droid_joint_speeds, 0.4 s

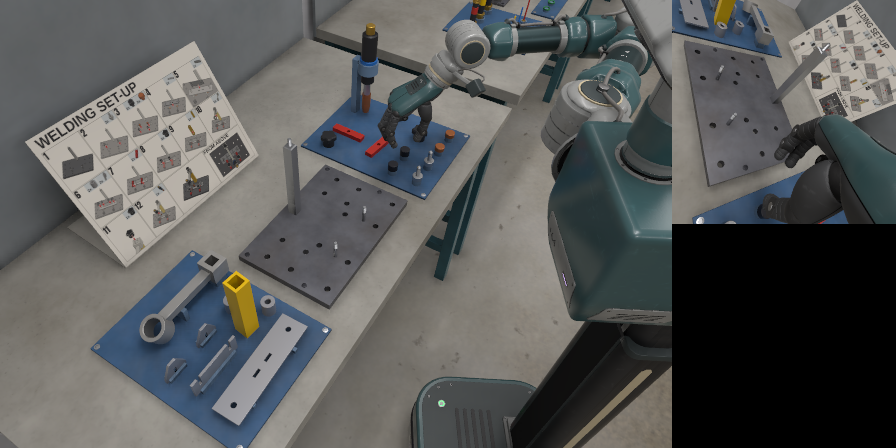R joints 95 125 -98 134 90 -52 -9, 296 -385 157, 0 0 -100, 96 28 0, 37, tips 15 20 125, 24 73 125, 6 73 125, -10 40 66, -22 39 60. Torso joints 685. Base. Camera 399 471 860, 3 -65 -76, -100 -6 1

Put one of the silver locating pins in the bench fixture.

[0.01, 0.25, -0.53, -0.20, 0.09, 0.33, -0.74, 0.61, 0.000, 0.000, 0.000, 0.000, 0.000, 0.000, 0.000, 0.000, 0.000, 0.000, 0.000, 0.000, 0.000, 0.000, 0.000, 0.001, 0.000, 0.000, 0.000]
